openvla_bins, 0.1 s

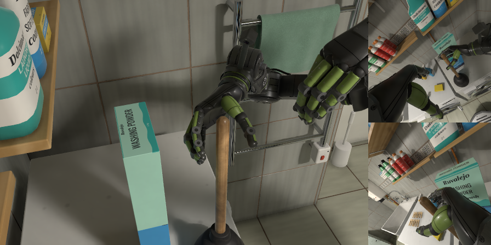R 74 42 653, 24 81 -54, -97 18 -15, 78, tips 15 1 124, 21 95 126, 4 92 125, -13 93 122, -27 90 109. L 226 -33 546, 5 78 62, 97 -18 15, 96, tips 15 12 123, 21 -106 124, 4 -106 125, -13 -107 122, -28 -104 102. Camera 820, -5 -78 -62

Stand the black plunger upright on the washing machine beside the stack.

128 128 128 128 128 128 189 128 130 128 128 128 128 128 127 128 128 128 128 128 128 128 128 128 128 128 128 128 255 128 128 128 128 128 128 128 128 128 128 128 128 128 128 128
